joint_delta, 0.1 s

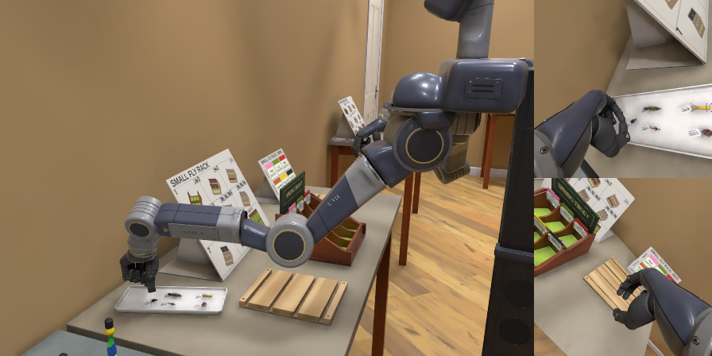R joints 77 54 -33 83 66 -103 -45, 416 -498 216, 0 1 -100, 91 42 0, 24, tips 15 27 124, 24 66 125, 7 66 125, -10 40 66, -21 39 59. L joints 29 53 -10 40 34 -74 -57, 627 375 36, -9 6 -99, -85 52 10, 0, tips 18 -40 106, 19 -52 108, 7 -43 72, -10 -40 64, -21 -39 58. Torso joints 652. Base. Camera -115 1057 576, 50 -82 -26, -85 -52 0

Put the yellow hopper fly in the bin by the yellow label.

R500500500500500500500499t500500500m500500500r500500500l500500500 L501515503469504512486505t500508501i499490500m500500501r500500501l500500502 B500500500
